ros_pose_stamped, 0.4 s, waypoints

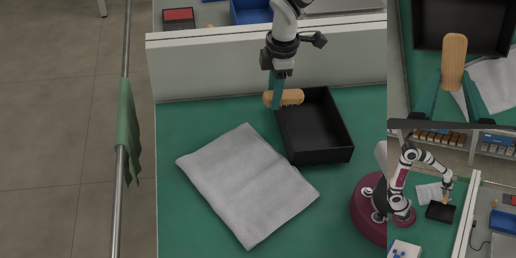R 206 -267 116, 2 -1 -100, 1 100 -1, 35. Camera 417 420 782, -2 -68 -74, -100 8 -5
pose: {position: {x: 0.2061, y: -0.2671, z: 0.1155}, orientation: {x: 0.005, y: 1.000, z: -0.003, w: 0.009}}
gripper: {position: 0.0350}

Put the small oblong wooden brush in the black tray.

pose: {position: {x: 0.1360, y: -0.2515, z: 0.0901}, orientation: {x: 0.005, y: 1.000, z: 0.000, w: 0.001}}
gripper: {position: 0.0250}
